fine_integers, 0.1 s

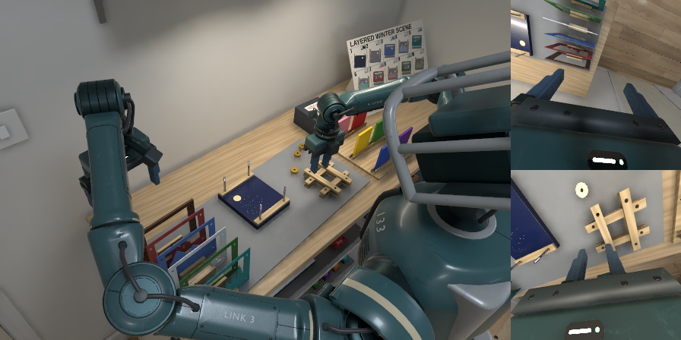R 424 -250 914, 0 0 -100, -23 -97 0, 34. L 514 300 1148, 0 0 -100, 0 100 0, 110. Base. Camera 9 515 1694, 48 -55 -69, -73 -68 3
42377,-24953,91356,-31210,3574,5,3407,51419,30019,114811,-16,31414,-5,11000,0,0,0

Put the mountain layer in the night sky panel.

42119,-26573,90356,-31377,1525,5,3407,51419,30023,114805,-18,31414,1,11000,0,-1,0
